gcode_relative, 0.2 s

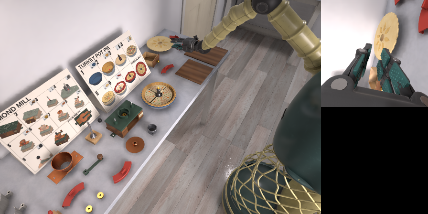R 968 -251 968, 95 -10 -29, -28 7 -96, 24. Base. Camera 314 902 1822, 37 -55 -75, -83 -56 0

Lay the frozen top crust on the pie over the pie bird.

G91 G1 X5.0 Y-11.4 Z-12.5 A-1.6 B-2.2 C-0.9 S24.1
